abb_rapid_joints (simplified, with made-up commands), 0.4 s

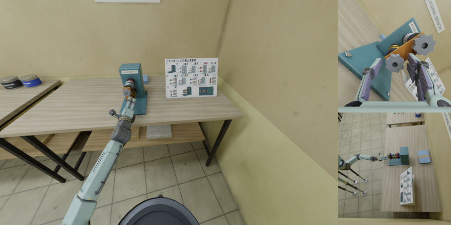R joints -82 55 85 122 -6 -34 76, 850 111 95, 100 -9 0, -5 -57 82, 64. Torso joints 619. Base. Head -12 40. Camera 239 -17 508, 75 -15 -64, -20 -98 0
MoveAbsJ [-82.4,54.5,85.1,121.6,-6.1,-33.9,75.9], v10, fine, tool0;
g_MoveTo 64.4;
Set_torso [618.7];
Set_base [0.0,0.0,0.0];
Set_head [-11.5,40.1];

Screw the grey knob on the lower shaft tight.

MoveAbsJ [-82.3,54.3,85.1,121.8,-5.8,-34.4,75.9], v10, fine, tool0;
g_MoveTo 24.4;
